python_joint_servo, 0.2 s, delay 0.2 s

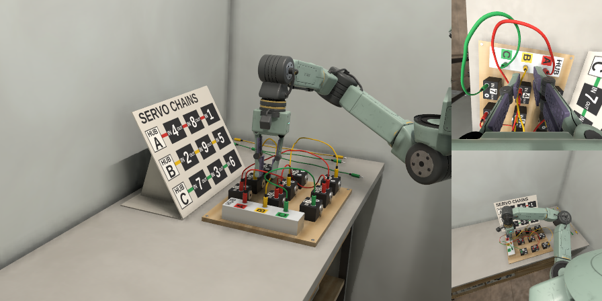R joints 32 110 -69 108 -63 95 -15, 599 226 149, -1 13 -99, 99 14 1, 24. Torso joints 601. Base. Camera 175 1448 604, 38 -87 -30, -91 -41 3
arm.servo_j([0.552, 1.912, -1.209, 1.892, -1.099, 1.657, -0.255])
arm.gripper.move(0.024)
torso.move(0.601)
base.move(0.000, 0.000, 0.000)

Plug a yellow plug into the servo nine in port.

arm.servo_j([0.522, 1.998, -1.153, 1.781, -1.023, 1.781, -0.302])
